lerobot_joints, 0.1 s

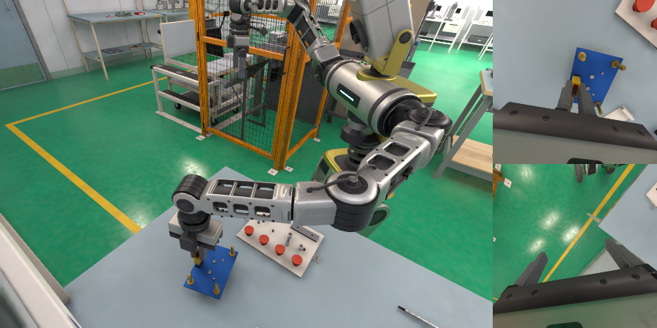R joints -19 125 36 105 -55 92 -147, 377 -317 359, 0 0 -100, 0 100 0, 110. L joints 82 32 -91 57 -93 82 -96, 577 259 92, 0 0 -100, -86 51 0, 13. Torso joints 476. Base. Camera 565 616 647, -20 -76 -61, -98 21 6
{"right_j1.pos": -19.3, "right_j2.pos": 125.4, "right_j3.pos": 35.8, "right_j4.pos": 104.9, "right_j5.pos": -54.9, "right_j6.pos": 92.0, "right_j7.pos": -147.4, "right_grip.pos": 100, "left_j1.pos": 81.9, "left_j2.pos": 31.9, "left_j3.pos": -91.0, "left_j4.pos": 56.6, "left_j5.pos": -92.6, "left_j6.pos": 81.8, "left_j7.pos": -95.7, "left_grip.pos": 12, "t1.pos": 476.5, "forward.pos": 0.0, "left.pos": 0.0, "turn_left.pos": 0.0}

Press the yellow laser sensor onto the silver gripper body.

{"right_j1.pos": -19.4, "right_j2.pos": 125.4, "right_j3.pos": 35.8, "right_j4.pos": 104.9, "right_j5.pos": -54.9, "right_j6.pos": 92.0, "right_j7.pos": -147.4, "right_grip.pos": 100, "left_j1.pos": 81.4, "left_j2.pos": 31.9, "left_j3.pos": -91.1, "left_j4.pos": 56.3, "left_j5.pos": -92.7, "left_j6.pos": 81.3, "left_j7.pos": -95.9, "left_grip.pos": 0, "t1.pos": 476.5, "forward.pos": 0.0, "left.pos": 0.0, "turn_left.pos": 0.0}
